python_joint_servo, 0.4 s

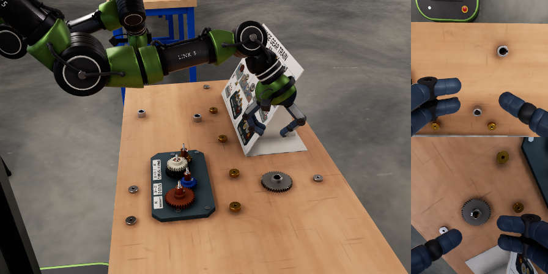R joints -11 30 68 -24 -66 -140, 698 -147 183, 0 0 -100, -90 43 0, 36, tips 0 -27 129, 12 26 130, -12 26 131. L joints -6 -12 121 -41 -106 -100, 378 260 181, 0 -1 -100, 6 100 -1, 38, tips 0 29 129, 12 -27 131, -12 -27 131. Torso joints 845. Base. Camera 469 -949 698, 7 84 -53, 99 -10 -2
right.servo_j([-0.186, 0.515, 1.190, -0.426, -1.145, -2.451])
right.gripper.move(0.036)
right.move_thumb(0.000, -0.027, 0.129)
right.move_index(0.012, 0.026, 0.130)
right.move_middle(-0.012, 0.026, 0.131)
left.servo_j([-0.102, -0.216, 2.111, -0.723, -1.846, -1.746])
left.gripper.move(0.038)
left.move_thumb(0.000, 0.029, 0.129)
left.move_index(0.012, -0.027, 0.131)
left.move_middle(-0.012, -0.027, 0.131)
torso.move(0.845)
base.move(0.000, 0.000, 0.000)

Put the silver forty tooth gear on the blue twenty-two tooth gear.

right.servo_j([-0.223, 0.643, 0.999, -0.419, -1.075, -2.454])
right.gripper.move(0.035)
left.servo_j([0.082, -0.228, 2.134, -0.728, -1.856, -1.752])
left.gripper.move(0.039)
left.move_thumb(0.000, 0.029, 0.130)
